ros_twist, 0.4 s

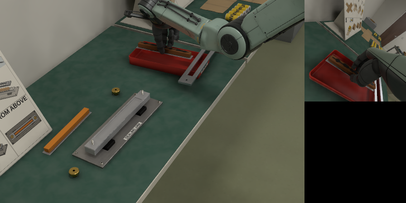R 757 -86 914, 0 0 -100, 37 -93 0, 14, tips 19 41 148, 30 73 150, 8 74 149, -13 52 68. Camera -263 871 1737, 60 -52 -61, -68 -74 -4

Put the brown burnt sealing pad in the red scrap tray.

twist: {linear: {x: -0.001, y: 0.001, z: -0.023}, angular: {x: 0.00, y: -0.03, z: 0.00}}
gripper: {position: 0.001}
thumb: {thumb_x: 0.000, thumb_y: 0.000, thumb_z: 0.000}
index: {index_x: 0.000, index_y: 0.000, index_z: 0.000}
middle: {middle_x: 0.000, middle_y: 0.000, middle_z: 0.000}
ring: {ring_x: 0.000, ring_y: 0.000, ring_z: 0.000}
